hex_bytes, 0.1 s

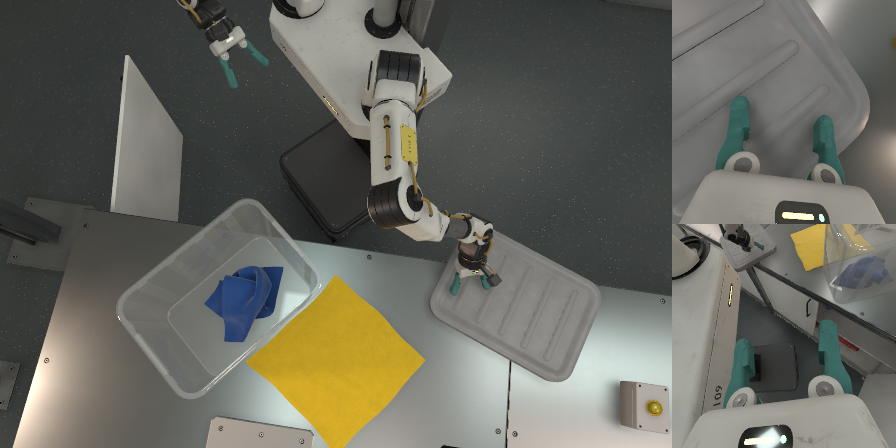R -181 969 609, 54 56 -63, -75 -3 -66, 72. L 371 1262 165, 11 78 -61, -98 0 -17, 72. Camera 1296, 2 97 26, 100 -2 0

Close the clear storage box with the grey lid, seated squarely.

8008008008008008000008007FF800800800800000
